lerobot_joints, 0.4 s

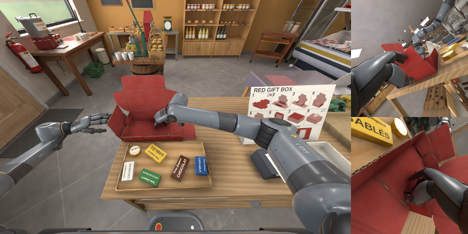R joints 63 34 -71 94 65 -52 -29, 588 62 849, 35 -11 -93, -5 99 -14, 24, tips 17 36 124, 29 105 124, 6 49 114, -15 79 121. L joints 14 66 -32 60 -16 81 65, 519 380 887, 25 -66 -70, -25 66 -71, 69, tips 17 -38 124, 31 -124 114, 6 -124 121, -19 -121 116. Torso joints 625. Base. Head 0 46. Camera 128 -1 1381, 70 0 -72, 0 -100 0
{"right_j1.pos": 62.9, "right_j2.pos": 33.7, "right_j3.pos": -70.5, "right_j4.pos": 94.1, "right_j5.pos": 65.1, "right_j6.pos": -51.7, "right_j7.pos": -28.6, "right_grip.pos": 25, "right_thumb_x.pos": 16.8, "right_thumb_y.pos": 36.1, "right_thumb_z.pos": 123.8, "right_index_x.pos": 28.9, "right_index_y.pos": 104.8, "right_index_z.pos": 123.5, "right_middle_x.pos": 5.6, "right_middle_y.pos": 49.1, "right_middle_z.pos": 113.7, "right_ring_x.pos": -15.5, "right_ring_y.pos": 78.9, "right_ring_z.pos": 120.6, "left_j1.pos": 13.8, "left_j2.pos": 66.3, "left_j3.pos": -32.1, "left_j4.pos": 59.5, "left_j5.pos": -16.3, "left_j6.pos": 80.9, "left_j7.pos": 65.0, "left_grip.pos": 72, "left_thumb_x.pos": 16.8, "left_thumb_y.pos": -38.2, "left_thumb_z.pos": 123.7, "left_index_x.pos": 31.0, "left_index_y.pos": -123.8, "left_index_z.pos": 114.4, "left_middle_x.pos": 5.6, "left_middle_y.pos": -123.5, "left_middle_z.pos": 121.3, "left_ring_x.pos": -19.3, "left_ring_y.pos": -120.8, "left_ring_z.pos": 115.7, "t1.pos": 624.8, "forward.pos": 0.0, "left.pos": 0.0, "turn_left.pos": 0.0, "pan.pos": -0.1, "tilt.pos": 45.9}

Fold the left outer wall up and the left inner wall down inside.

{"right_j1.pos": 63.1, "right_j2.pos": 32.8, "right_j3.pos": -71.6, "right_j4.pos": 93.0, "right_j5.pos": 64.1, "right_j6.pos": -52.2, "right_j7.pos": -28.1, "right_grip.pos": 10, "right_thumb_x.pos": 16.0, "right_thumb_y.pos": 48.4, "right_thumb_z.pos": 119.9, "right_index_x.pos": 28.5, "right_index_y.pos": 105.7, "right_index_z.pos": 123.8, "right_middle_x.pos": 5.6, "right_middle_y.pos": 39.9, "right_middle_z.pos": 106.2, "right_ring_x.pos": -15.2, "right_ring_y.pos": 79.0, "right_ring_z.pos": 120.5, "left_j1.pos": 21.2, "left_j2.pos": 65.1, "left_j3.pos": -36.3, "left_j4.pos": 57.8, "left_j5.pos": -20.2, "left_j6.pos": 83.5, "left_j7.pos": 67.5, "left_grip.pos": 71, "left_thumb_x.pos": 16.7, "left_thumb_y.pos": -38.8, "left_thumb_z.pos": 123.3, "left_index_x.pos": 30.9, "left_index_y.pos": -121.8, "left_index_z.pos": 115.5, "left_middle_x.pos": 5.6, "left_middle_y.pos": -124.4, "left_middle_z.pos": 121.1, "left_ring_x.pos": -18.9, "left_ring_y.pos": -120.4, "left_ring_z.pos": 115.6, "t1.pos": 624.3, "forward.pos": 0.0, "left.pos": 0.0, "turn_left.pos": 0.0, "pan.pos": 0.0, "tilt.pos": 45.9}
